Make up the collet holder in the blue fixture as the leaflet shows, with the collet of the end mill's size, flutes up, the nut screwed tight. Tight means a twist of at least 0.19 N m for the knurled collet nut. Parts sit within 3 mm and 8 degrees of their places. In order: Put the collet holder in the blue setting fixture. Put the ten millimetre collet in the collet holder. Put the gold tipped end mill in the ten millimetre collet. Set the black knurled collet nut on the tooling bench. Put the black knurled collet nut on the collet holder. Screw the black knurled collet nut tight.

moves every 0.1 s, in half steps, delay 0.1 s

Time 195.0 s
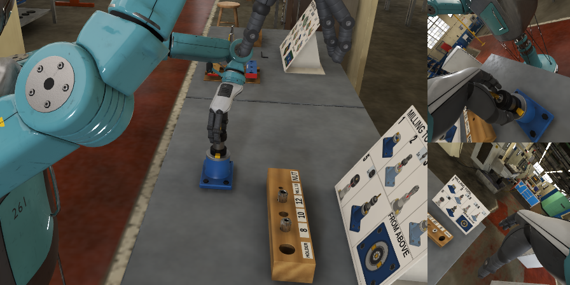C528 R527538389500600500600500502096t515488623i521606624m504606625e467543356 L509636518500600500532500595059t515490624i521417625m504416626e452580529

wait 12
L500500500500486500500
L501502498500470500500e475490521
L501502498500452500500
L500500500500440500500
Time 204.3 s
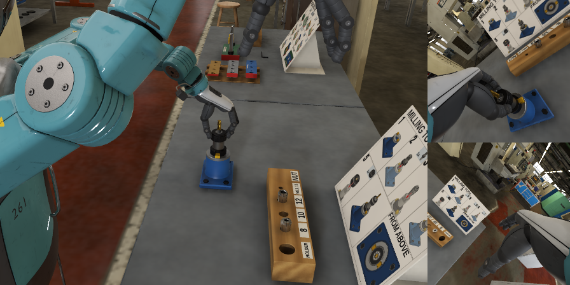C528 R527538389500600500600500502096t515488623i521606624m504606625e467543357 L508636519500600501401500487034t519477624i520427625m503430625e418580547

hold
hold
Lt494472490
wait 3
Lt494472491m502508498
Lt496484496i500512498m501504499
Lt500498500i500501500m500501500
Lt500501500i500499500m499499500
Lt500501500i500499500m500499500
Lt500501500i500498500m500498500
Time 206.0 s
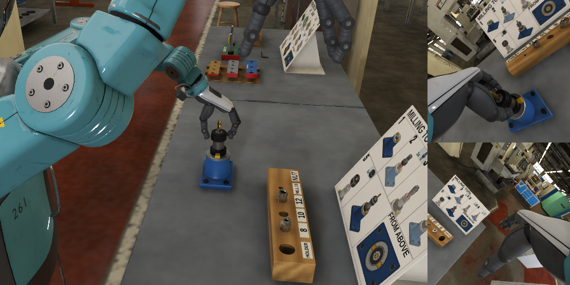C528 R527538389500600500600500502096t515488623i521606624m504606625e467543357 L508636518500600500401500489058t517489624i520415626m504417625e418580547

hold
hold
L500498500t499503500i500498500m500498500
L500492500
L500486500t499504500i500496500m500496500
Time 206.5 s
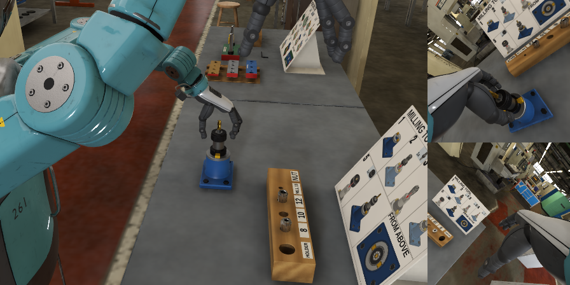C528 R527538389500600500600500502096t515488623i521606624m504606625e467543357 L508636518500600501401500489065t515493624i521413626m504413625e418580547

L501480498t500503500
L501472498t500504500i500496500m500496500
L500464500t500504500i500496500m500496500
L500458500t500504500i500496500m500496500
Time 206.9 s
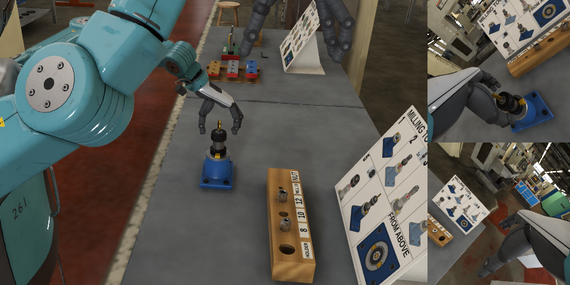C528 R527538389500600500600500502096t515488623i521606624m504606625e467543357 L508632518500600500401500489072t515497624i521410626m504410625e418579547

L500452500t500504500i500496500m500496500e497486498
L500450500t500504500i500496500m500496500e502484497
L500452500t500504500i500496500m500496500e502484497
L496456502t500504500i500496500m500496500
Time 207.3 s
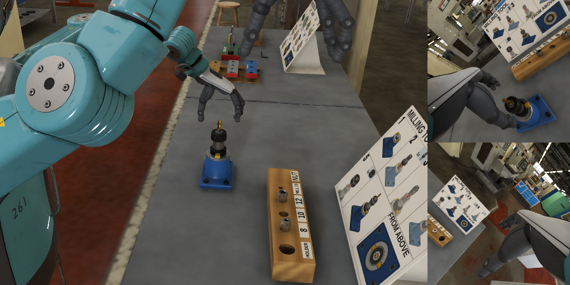C528 R527538389500600500600500502096t515488623i521606624m504606625e467543356 L508621518500600500401500489084t515503624i521403626m504404625e418576547

L489454502t500504500i500496500m500496500
L480456500t500504500i500497500m500496500
L471458496t500504500i500497500m500495500
L461464492t500503499i500497499m500496500
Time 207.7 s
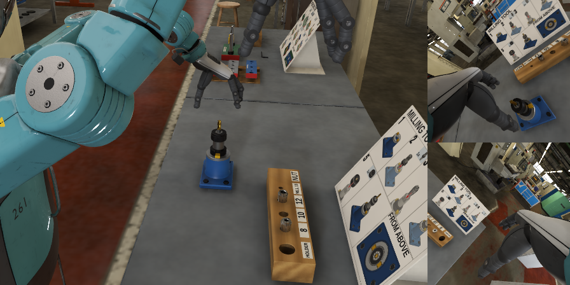C528 R527538389500600500600500502096t515488623i521606624m504606625e467543357 L505612518500600500401500489095t515508624i522398625m504399625e415576547

L453470491t500503499i500497499m500496500
L449476493m500497500
L447480492
L450484491
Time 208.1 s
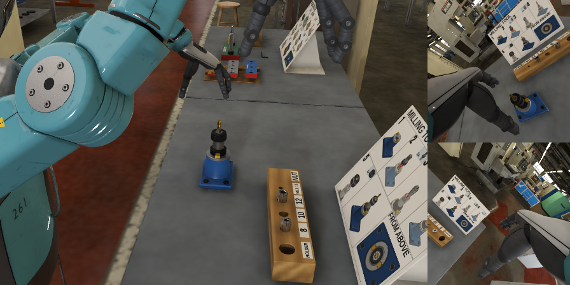C528 R527538389500600500600500502096t515488623i521606624m504606625e467543357 L495605517500600501401500489096t515511623i522395625m504394626e409579548

L454488492
L463492493
L472494497
L483496500
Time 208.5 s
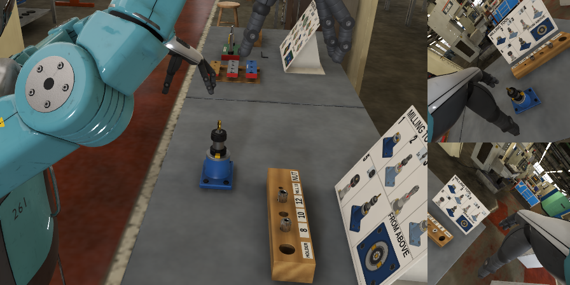C528 R527538389500600500600500502096t515488623i521606624m504606625e467543357 L486603515500600501401500489096t515512623i522395624m504394626e404582549

L488498499
L493500500
hold
hold
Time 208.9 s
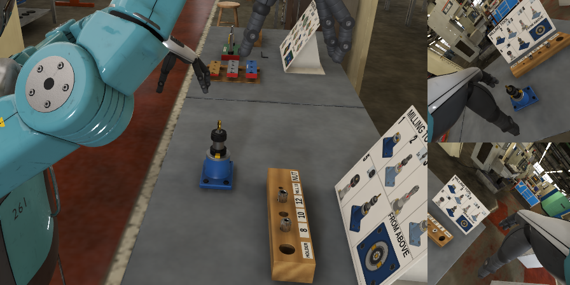C528 R527538389500600500600500502096t515488623i521606624m504606625e467543357 L484603515500600501401500489096t515512623i522395624m504394626e403583549

hold
hold
hold
hold
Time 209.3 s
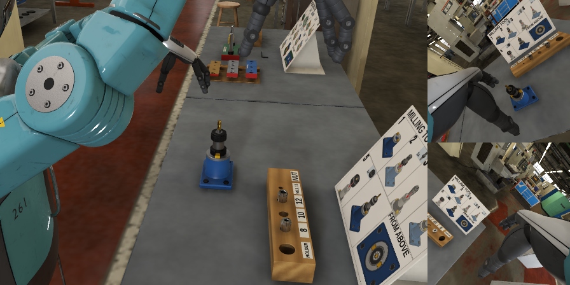C528 R527538389500600500600500502096t515488623i521606624m504606625e467543357 L484603515500600500401500489096t515512623i522395624m504394626e403583549

hold
hold
hold
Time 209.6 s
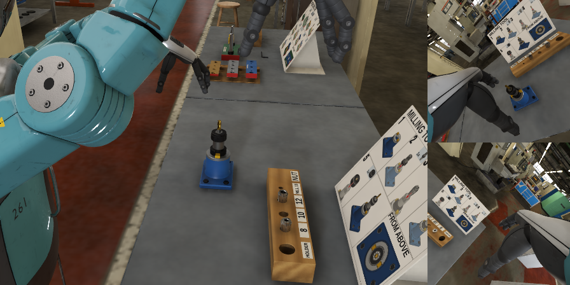C528 R527538389500600500600500502096t515488623i521606624m504606625e467543357 L484603515500600500401500489096t515512623i522395624m504394626e403583549

hold
hold
hold
hold
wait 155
done
